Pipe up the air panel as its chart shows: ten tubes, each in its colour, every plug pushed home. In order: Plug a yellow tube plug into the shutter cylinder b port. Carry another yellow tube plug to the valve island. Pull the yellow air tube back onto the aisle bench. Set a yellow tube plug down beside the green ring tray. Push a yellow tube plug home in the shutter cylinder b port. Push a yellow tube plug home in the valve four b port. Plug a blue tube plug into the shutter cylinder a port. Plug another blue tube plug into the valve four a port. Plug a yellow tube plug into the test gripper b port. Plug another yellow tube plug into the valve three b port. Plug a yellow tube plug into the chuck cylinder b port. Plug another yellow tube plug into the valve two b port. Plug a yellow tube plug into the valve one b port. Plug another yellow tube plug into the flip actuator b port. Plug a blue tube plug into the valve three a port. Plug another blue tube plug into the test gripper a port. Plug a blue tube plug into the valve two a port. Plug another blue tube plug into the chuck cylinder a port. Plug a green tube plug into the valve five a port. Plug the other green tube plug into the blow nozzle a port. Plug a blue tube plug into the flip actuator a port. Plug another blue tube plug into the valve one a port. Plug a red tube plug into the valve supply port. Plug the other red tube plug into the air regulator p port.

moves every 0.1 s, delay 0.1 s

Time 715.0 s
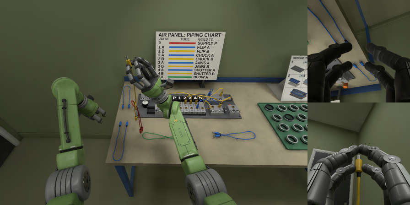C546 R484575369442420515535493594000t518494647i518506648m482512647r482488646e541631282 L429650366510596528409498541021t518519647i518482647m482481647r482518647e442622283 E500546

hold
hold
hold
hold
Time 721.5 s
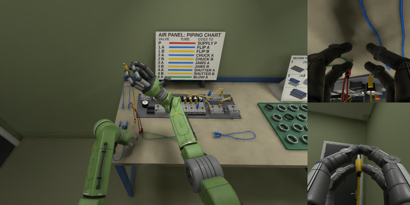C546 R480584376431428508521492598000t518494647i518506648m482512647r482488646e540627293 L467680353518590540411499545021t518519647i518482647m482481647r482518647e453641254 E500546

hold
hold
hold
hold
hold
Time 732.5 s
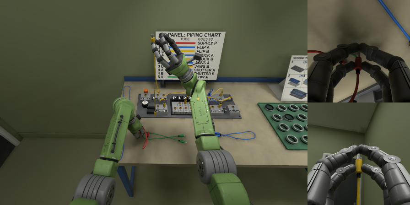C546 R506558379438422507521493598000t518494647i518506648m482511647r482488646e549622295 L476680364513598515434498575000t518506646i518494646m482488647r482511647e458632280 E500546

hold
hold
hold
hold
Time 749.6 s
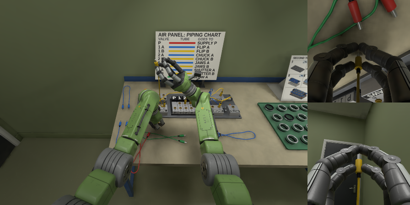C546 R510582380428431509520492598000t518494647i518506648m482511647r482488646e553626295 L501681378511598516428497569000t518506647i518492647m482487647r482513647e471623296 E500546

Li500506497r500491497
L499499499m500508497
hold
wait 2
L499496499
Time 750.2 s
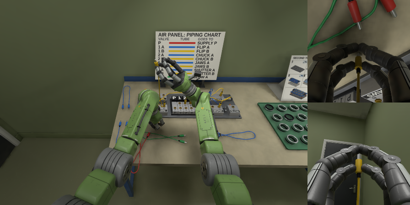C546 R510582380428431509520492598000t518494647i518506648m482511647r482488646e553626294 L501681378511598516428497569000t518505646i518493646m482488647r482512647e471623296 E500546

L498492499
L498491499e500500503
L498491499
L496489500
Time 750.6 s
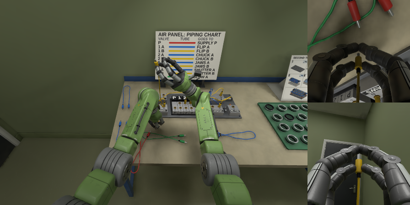C546 R510581380428431509520492598000t518494647i518506648m482511647r482488646e553625295 L500678378511598516428497569000t518505646i518493646m482488647r482512647e471622296 E500546

L495485501
L494485501
L493485500500499500500
R500501497501502497500 L491487501500498500500
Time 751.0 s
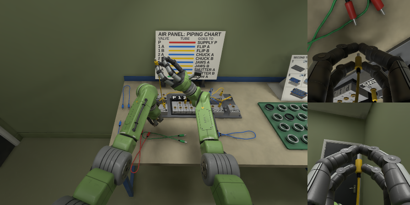C546 R510581380428431509520492598000t518494647i518506648m482511647r482488646e553626295 L498673379511598516428497569000t518505646i518493646m482488647r482512647e470620296 E500546

R500502496502503494500 L489489501500497499500
R501504494503505491500 L487490501501497499500
R501505493504507489500e505499492 L486490501501496500500
R501507493505508487500 L486492501501495500500e495499502
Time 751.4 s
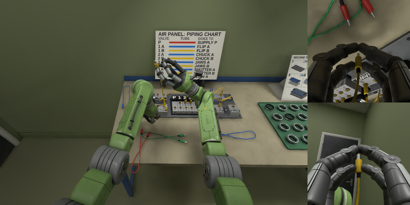C546 R510583379422438511525487596000t518494647i518506648m482511647r482488646e554626293 L494668380511598517425497566000t518505646i518493646m482488647r482512647e468620296 E500546

R501506492506508487500 L486492502501495499500
R501509493506507486500 L485495501501495499500
R501507493506507486500 L485492503501494499500
R501507493507507486500 L485494502501494500500
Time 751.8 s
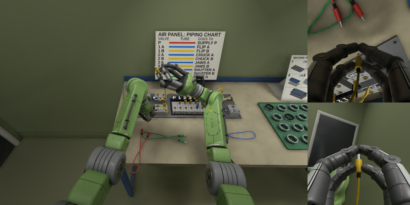C546 R510587377413453516531474591000t518494647i518506648m482511647r482488646e556628288 L488666381511598519420497560000t518505646i518493646m482488647r482512647e466620296 E500546

R501508493507507487500 L485493502501494500500
R500507493507507487500 L485494502501494499500
R500508493507506487500e502497492 L485494502501495499500e496500502
R500507493508506486500 L485494502501494500500
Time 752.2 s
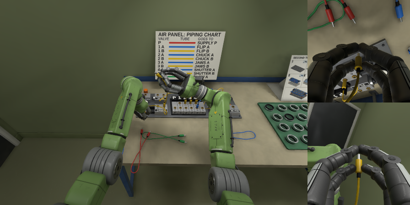C546 R510591375408468522534458584000t518494647i518506648m482511647r482488646e557629284 L482664382510597521415497553000t518505646i518493646m482488647r482512647e463620296 E500546

R500508494509506486500 L485493502501494500500
R500509494510506487500 L486493502501494499500
R500509494509505487500 L486492503501495499500
R500508494509505487500 L486493503501495500500
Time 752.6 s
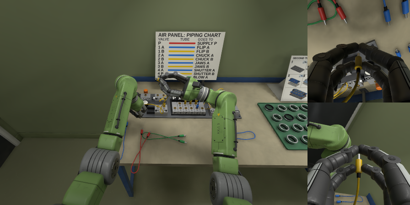C546 R510597373405483527532442575000t518494647i518506648m482511647r482488646e557630280 L476662383509597523411497546000t518505646i518493646m482488647r482512647e461620296 E500546

R499508495510505488500 L486492503500495500500
R499510495511504488500 L486491502500494499500
R499510495511503487500 L487490503500495499500
R499509495511503487500 L488491503500495500500
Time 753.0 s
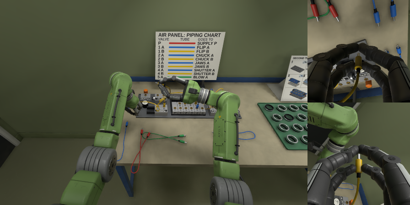C546 R510601371405496532524426563000t518494647i518506648m482511647r482488646e557631277 L471659385508597524408498539000t518505646i518493646m482488647r482512647e459619297 E500546

R498509495511503488500 L488490503501495500500
R498510495511503488500 L487490503501495500500
R499510495511503488500 L487490503500495500500
R499509495511502488500 L488489503500495500500
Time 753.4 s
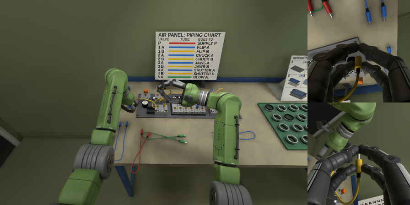C546 R509606370407508537513414550000t518494647i518506648m482511647r482488646e556632274 L466655386506597525405498532000t518505646i518493646m482488647r482512647e457617298 E500546

R499509495511502488500 L488489503500495500500
R499510495511501487500 L488490503500496500500
R499510496511501487500 L488489504500496500500
R498510496511501488500 L489489504500495500500
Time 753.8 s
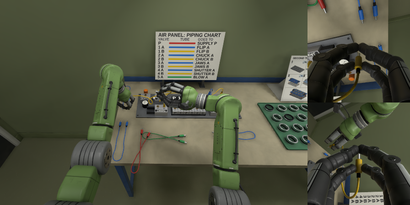C546 R509611368411518541497406535000t518494647i518506648m482511647r482488646e555634271 L461651388505597525403498526000t518505646i518493646m482488647r482512647e455614300 E500546

R498510495511501488500 L489490503500495500500
R498510495511500487500 L489489503500495500500
R498510495510500486500 L489489503500496501500
R498510496510500487500 L490490503500496501500
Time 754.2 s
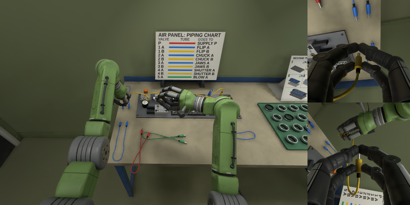C546 R508617367416528546477404518000t518494647i518506648m482511647r482488646e554636268 L456646390503597525402498518000t518505646i518493646m482488647r482511647e454610303 E500546

R499510496510500487500 L491491503500496500500
R499510496509499486500 L492492502500497500500
R499510496509499486500 L494493501501497500500
R498510496509499486500 L495493501
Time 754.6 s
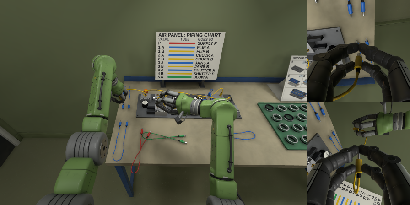C546 R508621366421537549461408506000t518494647i518506648m482511647r482488646e553637266 L453643391501597525401498514000t518505646i518493646m482488647r482511647e453608304 E500546

R498510496509499486500 L496495501500498500500
R498510496508499485500 L497496500
R499510497507498485500
R499510497507498485500
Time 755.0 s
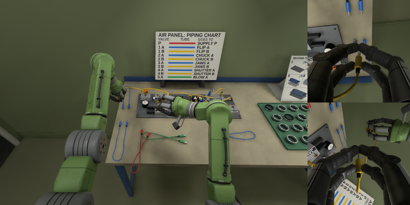C546 R508627365429546553443418495000t518494647i518506648m482511647r482488646e552638264 L451642392501597525401498512000t518505646i518493646m482488647r482511647e452607305 E500546

R499510497506498485500
R498511497506498484500
R498510496506498484500
R498510496505498484500
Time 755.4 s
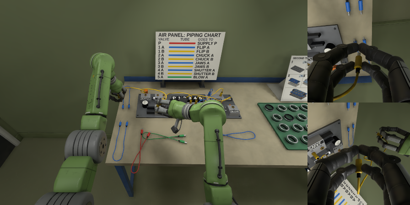C546 R507632364439556556426434486000t518494647i518506648m482511647r482488646e550639263 L451642392501597526401498512000t518505646i518493646m482488647r482511647e452607305 E500546

R498511496504498484500
R498511497504497484500
R498511497503497484500
R498511497502497484500
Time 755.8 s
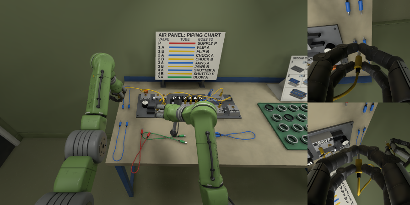C546 R507637364450565557414453479000t518494647i518506648m482511647r482488646e549639262 L451642392501597526401498512000t518505646i518493646m482488647r482511647e452607305 E500546

R498511497501497484500
R498511497501496483500
R498511497500496484500
R498512497499496484500
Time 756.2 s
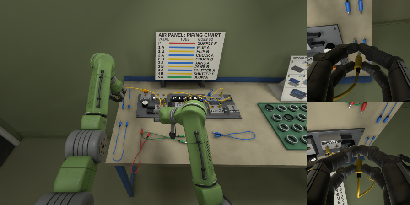C546 R507643363464575556407475473000t518494647i518506648m482511647r482488646e546639263 L451642392501597526401498512000t518505646i518493646m482488647r482511647e452607305 E500546

R498512498499496484500
R497511498498495485500
R497511497497495487500
R498508498497496490500
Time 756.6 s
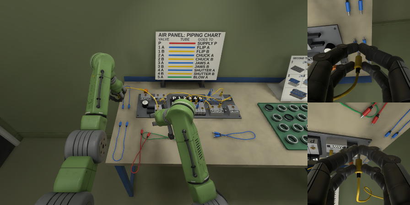C546 R507648362478582552406495468000t518494647i518506648m482511647r482488646e544637266 L452642392501597526401498512000t518505646i518493646m482488647r482511647e452607305 E500546

R499505498498497493500
R500502498
hold
hold
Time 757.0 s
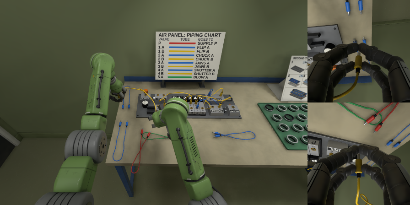C546 R506651361483585550407502464000t518494647i518506648m482511647r482488646e542637267 L452642392501597526401498512000t518505646i518493646m482488647r482511647e452607305 E500546

R500499499
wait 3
R501500500
hold
hold
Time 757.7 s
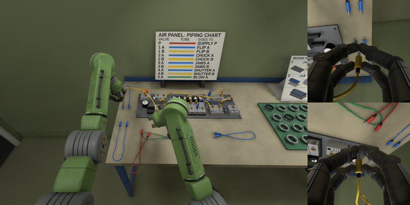C546 R506651362483585550407502464000t518494647i518506648m482511647r482488646e542637268 L452642392501597526401498512000t518505646i518493646m482488647r482511647e452607305 E500546

hold
B502497500
B507490500
R501499499 B514478500
B521467500
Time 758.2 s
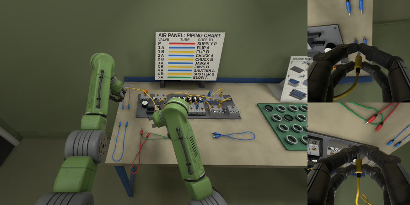C545 R507651362483585550407503464000t518494647i518506648m482511647r482488646e543637269 L452642392501597526401498512000t518505646i518493646m482488647r482511647e454607306 E500546

B527457500
B532450500
B535446500
B535446500
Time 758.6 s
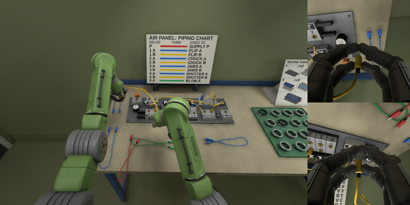C546 R507651362483585550407502465000t518494647i518506648m482511647r482488646e543637268 L453642392501597526401498512000t518505646i518493646m482488647r482511647e454607306 E500546

B533448500
B530453500
B526461500
B520470500
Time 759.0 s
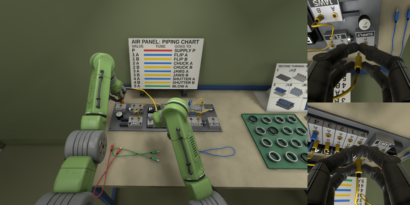C546 R506651361483585550407502464000t518494647i518506648m482511647r482488646e543637268 L451642391500597525401497512000t518505646i518493646m482488647r482511647e453607305 E500546

B512481500
R497499498500500499500 B505492500
R496498497
hold
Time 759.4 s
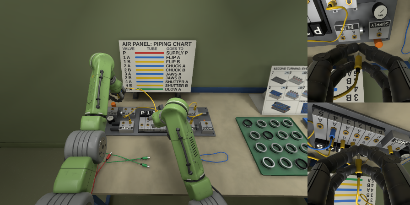C546 R505651361483585549407502464000t518494647i518506648m482511647r482488646e539636266 L450642391500597525401497512000t518505646i518493646m482488647r482511647e450607303 E500546

hold
hold
hold
hold
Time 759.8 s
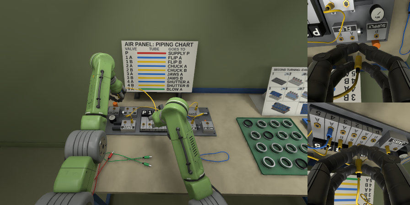C546 R507651362484585550407503464000t518494647i518506648m482511647r482488646e543636269 L452642392501597526401498512000t518505646i518493646m482488647r482511647e453607306 E500546

hold
hold
hold
hold
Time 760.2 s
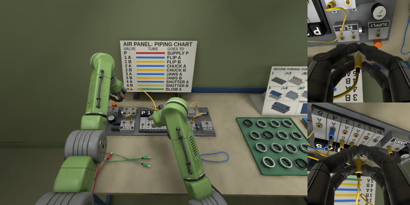C546 R506651362483585549407502464000t518494647i518506648m482511647r482488646e541636267 L451642392501597525401498512000t518505646i518493646m482488647r482511647e452607304 E500546

hold
hold
hold
hold
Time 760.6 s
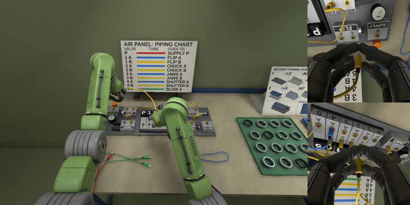C546 R506651362483585549407503464000t518494647i518506648m482511647r482488646e542636268 L452642392501597526401498512000t518505646i518493646m482488647r482511647e452607305 E500546

hold
R498499498500502500500 L500500498
R496499499500505500500
R493499499500509500500 L499501499
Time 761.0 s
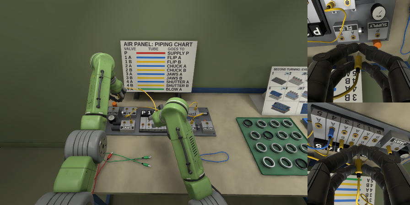C546 R506651362484585550406502465000t518494647i518506648m482511647r482488646e541636268 L451642392501597526401498512000t518505646i518493646m482488647r482511647e452607305 E500546

R491500499501511500500 L499501499
R490500499501512500500 L498501499
R490501499500513500500 L499501498
R490500499500513500500 L499501498
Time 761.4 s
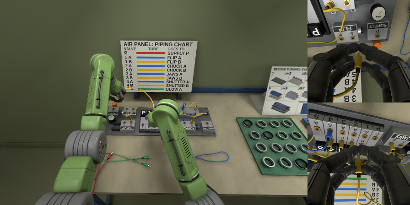C546 R503651362491585552402503479000t518494647i518506648m482511647r482488646e539636268 L451643392501597526401498512000t518505646i518493646m482488647r482511647e452608305 E500546

R491501499500513500500 L500501498
R491501500500513500500 L499501499
R491502501501513500500 L499501499
R491502501501513499500 L499501499
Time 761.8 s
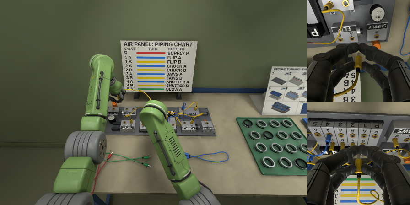C546 R499652362501585552400503498000t518494647i518506648m482511647r482488646e535634270 L451644392501597526401498512000t518505646i518493646m482488647r482511647e452608304 E500546

R492502501500513499500 L500501498
R492503502500513500500 L500501499
R491504502500513500500 L500501499
R492504503500512500500 L499501499
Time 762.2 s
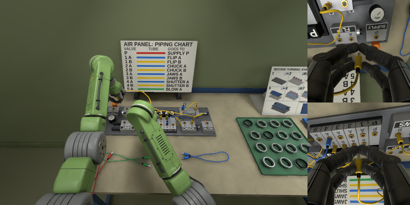C546 R496653364512585551402503518000t518494647i518506648m482511647r482488646e530632272 L450644392501597526401498512000t518505646i518493646m482488647r482511647e452608304 E500546

R492504504501512500500 L499501498
R493506505501513500500
R493508507500513500500 L500501499
R494510511500512500500 L500501499
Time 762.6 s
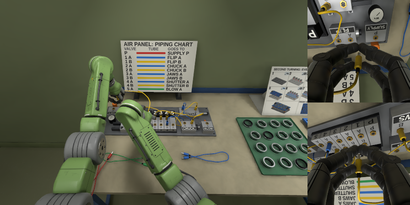C546 R492655366522585548407504535000t518494647i518506648m482511647r482488646e525629276 L450645392501597526401498512000t518505646i518493646m482488647r482511647e452609304 E500546

R495513514501510500500 L500501499
R498514516501506500500 L500501499
R502512518 L500501498
R504511519500500501500 L500500498
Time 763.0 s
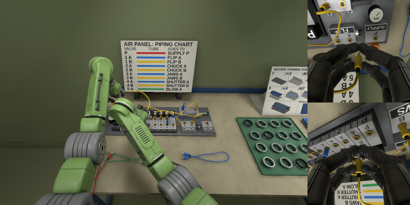C546 R490661371529584545413504549000t518494647i518506648m482511647r482488646e520626282 L449646392501597526401498512000t518505646i518493646m482488647r482511647e452609304 E500546

R505510519 L500500498
R505511516 L499500499
R505512513 L499501499
R503512506 L499501499
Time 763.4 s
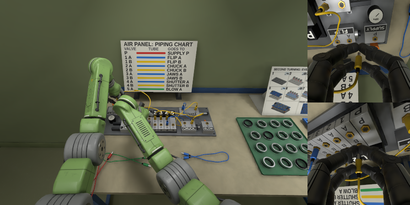C546 R492666380529585544413504549000t518494647i518506648m482511647r482488646e519624287 L449647392501597526401498512000t518505646i518493646m482488647r482511647e451610304 E500546

R502509501
R501505498
R501501499 L501499498
hold
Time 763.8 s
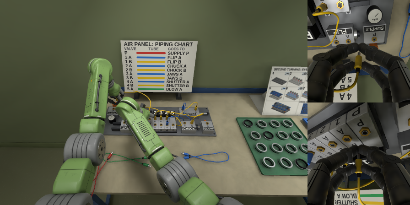C546 R492670381529585545413504549000t518494647i518506648m482511647r482488646e519625288 L448647392501597526401498512000t518505646i518493646m482488647r482511647e451610304 E500546

hold
hold
hold
L502498499
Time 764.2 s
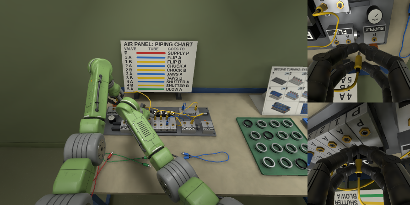C546 R492670382529585545413504549000t518494647i518506648m482511647r482488646e519625288 L448648392501597526401498512000t518505646i518493646m482488647r482511647e451610304 E500546

R502498498 L503498498
hold
R502499499
hold
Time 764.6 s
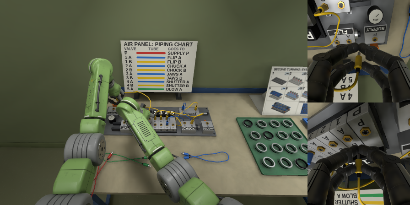C546 R492670382528585545413504549000t518494647i518506648m482511647r482488646e520625288 L449647392501597526401498512000t518505646i518493646m482488647r482511647e451610304 E500546

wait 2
R501501500 L501499499
R502503501
R502505501
R501505500
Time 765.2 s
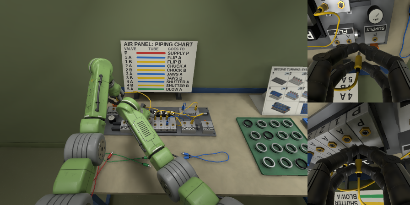C546 R493671382529585545413504549000t518494647i518506648m482511647r482488646e520625288 L449647392501597526401498512000t518505646i518493646m482488647r482511647e451610304 E500546

R501503499
R501502498
R501502498
R501503499
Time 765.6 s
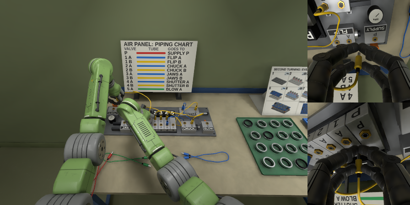C546 R493672382529585545413504549000t518494647i518506648m482511647r482488646e520625288 L449647392501597526401498512000t518505646i518493646m482488647r482511647e451610304 E500546

hold
hold
R502499499
R501497498
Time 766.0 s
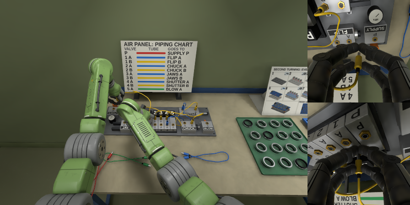C546 R493673383529584545413503549000t518494647i518506648m482511647r482488646e520625288 L449647392501597526401498512000t518505646i518493646m482488647r482511647e451610304 E500546

R501497497
R500497497
R500498497
hold
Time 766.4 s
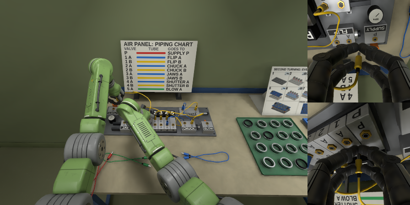C546 R493672382529585545413504549000t518494647i518506648m482511647r482488646e520625287 L449647392501597525401498512000t518505646i518493646m482488647r482511647e451610303 E500546

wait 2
R501499499
R500499498
R500500498
R501502498
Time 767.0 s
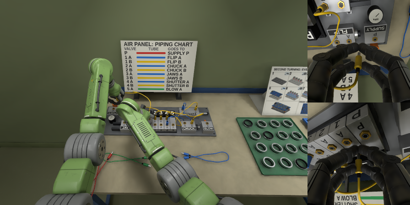C546 R492672382529585545413504549000t518494647i518506648m482511647r482488646e520625287 L449647392501597526401498512000t518505646i518493646m482488647r482511647e451610304 E500546

R501503499
R501503499
R501503499
hold
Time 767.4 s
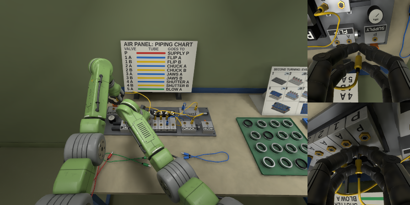C546 R492673382528585545413503549000t518494647i518506648m482511647r482488646e519625288 L449647392501597526401498512000t518505646i518493646m482488647r482511647e451610304 E500546

hold
R502499499
R502497499
hold
